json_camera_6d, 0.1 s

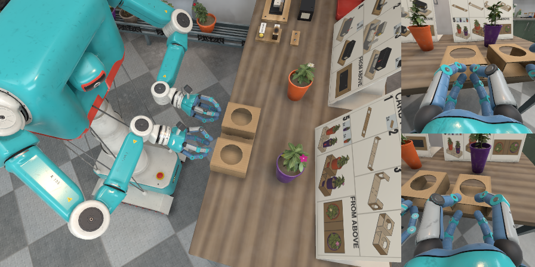R 20 40 894, 95 24 20, -30 91 30, 37, tips 0 -25 123, 24 0 123, 0 26 123, -25 0 123. L 56 -71 976, 92 35 -16, -27 28 -92, 13, tips 0 13 123, 14 0 123, 0 -13 123, -13 0 123. Base. Camera 883, -8 -46 -88
{"right": {"position": [0.020, 0.040, 0.894], "rotation": [0.110, 0.340, -0.934, -0.297, 0.908, 0.296], "gripper": 0.037, "thumb": [0.000, -0.025, 0.123], "index": [0.024, 0.000, 0.123], "middle": [0.000, 0.026, 0.123], "ring": [-0.025, 0.000, 0.123]}, "left": {"position": [0.056, -0.071, 0.976], "rotation": [0.279, -0.893, -0.352, -0.267, 0.280, -0.922], "gripper": 0.013, "thumb": [0.000, 0.013, 0.123], "index": [0.014, 0.000, 0.123], "middle": [0.000, -0.013, 0.123], "ring": [-0.013, 0.000, 0.123]}, "base": [0.000, 0.000, 0.000]}

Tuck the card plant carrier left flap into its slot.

{"right": {"position": [0.015, 0.045, 0.905], "rotation": [0.019, 0.322, -0.947, -0.206, 0.928, 0.311], "gripper": 0.037, "thumb": [0.000, -0.025, 0.123], "index": [0.025, 0.000, 0.123], "middle": [0.000, 0.025, 0.123], "ring": [-0.025, 0.000, 0.123]}, "left": {"position": [0.057, -0.074, 0.976], "rotation": [0.288, -0.889, -0.355, -0.269, 0.280, -0.922], "gripper": 0.013, "thumb": [0.000, 0.013, 0.123], "index": [0.014, 0.000, 0.123], "middle": [0.000, -0.013, 0.124], "ring": [-0.014, 0.000, 0.124]}, "base": [0.000, 0.000, 0.000]}
